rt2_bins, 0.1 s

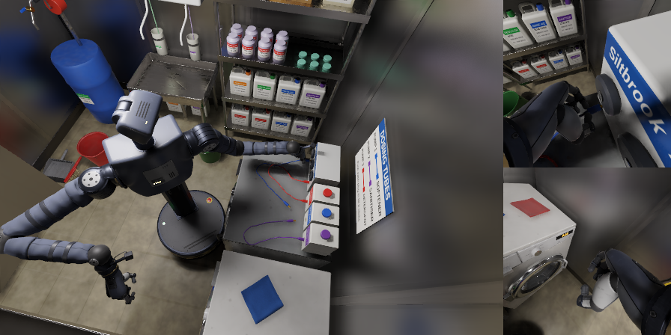R 437 -288 185, 9 23 -97, 93 -36 0, 17, tips 17 24 106, 17 69 107, 6 44 74, -10 40 66, -22 39 59. L 234 757 42, 48 19 -86, 74 -62 27, 2, tips 17 -34 107, 19 -57 109, 7 -44 67, -10 -40 59, -21 -40 53. Base. Camera 712 50 1303, -41 28 -87, 51 86 4

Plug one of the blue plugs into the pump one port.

0 128 128 128 128 128 128 209 128 128 128 128 128 128 128 128 128 128 128 128 128 128 128 129 129 128 128 128 128 255 128 128 128 128 128 128 128 128 128 128 128 128 128 128 128 128 128 128
